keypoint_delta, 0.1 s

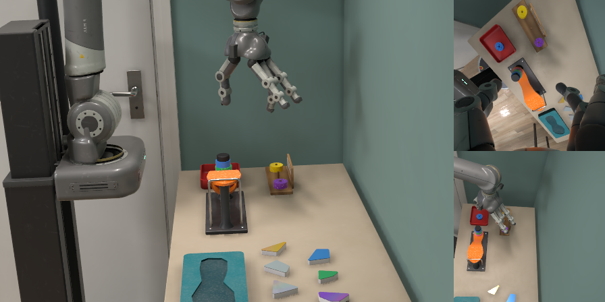R 32 488 1842, -1 100 0, 82 1 -57, 110, tips 0 -68 176, 30 124 157, 0 65 178, -30 125 157. Camera 755, -1 32 95, 100 4 0

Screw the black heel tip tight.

R521494500497500503504499498t500500500i500500500m500501500r500500500
